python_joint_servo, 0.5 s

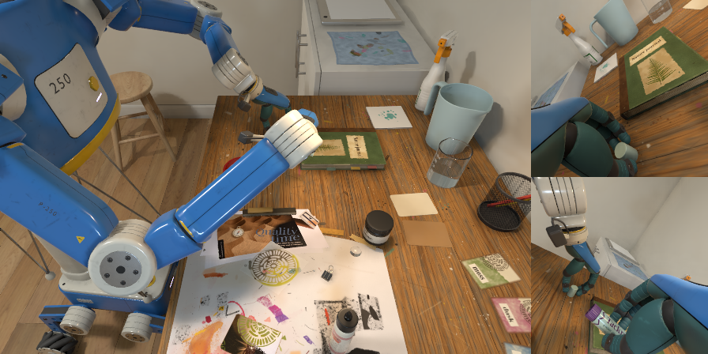R joints 41 19 -20 90 74 -76 -28, 570 35 110, -8 35 -93, 31 90 31, 14, tips 16 32 124, 22 61 125, 5 62 124. L joints 39 58 -54 125 27 -96 94, 507 210 20, 1 1 -100, -88 -47 -2, 19, tips 14 -30 124, 24 -65 125, 7 -64 125. Torso joints 505. Base. Camera 582 -557 598, -10 70 -70, 99 12 -2
right.servo_j([0.722, 0.328, -0.356, 1.565, 1.283, -1.326, -0.490])
right.gripper.move(0.014)
right.move_thumb(0.016, 0.032, 0.124)
right.move_index(0.022, 0.061, 0.125)
right.move_middle(0.005, 0.062, 0.124)
left.servo_j([0.687, 1.006, -0.940, 2.188, 0.469, -1.677, 1.638])
left.gripper.move(0.019)
left.move_thumb(0.014, -0.030, 0.124)
left.move_index(0.024, -0.065, 0.125)
left.move_middle(0.007, -0.064, 0.125)
torso.move(0.505)
base.move(0.000, 0.000, 0.000)

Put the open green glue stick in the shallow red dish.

right.servo_j([0.728, 0.320, -0.295, 1.471, 1.310, -1.342, -0.260])
right.gripper.move(0.000)
right.move_thumb(0.018, 0.047, 0.119)
right.move_index(0.021, 0.050, 0.121)
right.move_middle(0.004, 0.057, 0.123)
left.servo_j([0.657, 1.036, -0.829, 2.348, 0.413, -1.681, 1.794])
left.gripper.move(0.046)
left.move_thumb(0.015, -0.016, 0.124)
left.move_index(0.024, -0.077, 0.125)
left.move_middle(0.006, -0.077, 0.125)
